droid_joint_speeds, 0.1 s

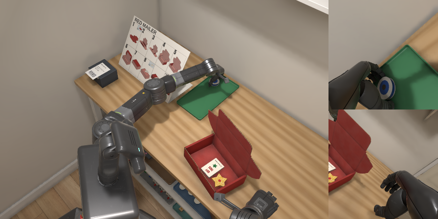R joints 81 49 -35 116 72 -86 24, 513 -181 1031, 20 12 -97, 83 50 23, 44, tips 15 17 124, 21 77 125, 4 76 125, -12 77 121, -27 79 110. L joints 89 43 -68 32 49 -59 24, 682 594 820, -8 16 -98, -83 -55 -3, 63, tips 14 -6 124, 21 -84 125, 4 -84 126, -13 -84 121, -27 -83 111. Torso joints 181. Base. Camera 122 -486 2045, 15 61 -78, 97 -25 -1

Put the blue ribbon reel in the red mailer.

[0.00, 0.00, 0.00, 0.00, 0.00, 0.00, 0.00, 0.55, 0.000, 0.000, 0.000, 0.000, 0.000, 0.000, 0.000, 0.000, 0.000, 0.000, 0.000, 0.000, 0.000, 0.000, 0.000, 0.00, 0.00, 0.00, 0.00, 0.00, 0.00, 0.00, 0.43, 0.001, -0.022, 0.000, 0.000, 0.012, 0.000, 0.000, 0.011, 0.000, 0.000, 0.000, 0.000, 0.000, 0.000, 0.000, 0.000, 0.000, 0.000, 0.00]
